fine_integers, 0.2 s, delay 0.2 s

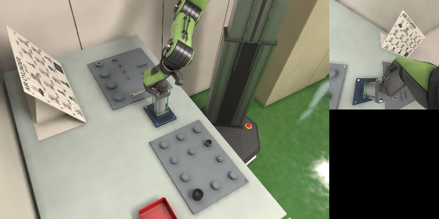R 407 -412 162, -22 17 -96, 2 -98 -18, 8, tips 15 30 124, 15 63 125, 6 44 74, -10 40 66. Base. Camera 1085 -334 881, -64 -5 -77, -11 99 3
40726,-41193,16155,-29486,-558,3194,797,1539,3048,12395,1545,6336,12500,616,4353,7372,-1004,4004,6589,0,0,0

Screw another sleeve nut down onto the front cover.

40780,-41090,16093,-29436,-4591,3699,777,1532,3034,12397,1531,6341,12501,609,4358,7389,-1002,4004,6600,-5,0,2
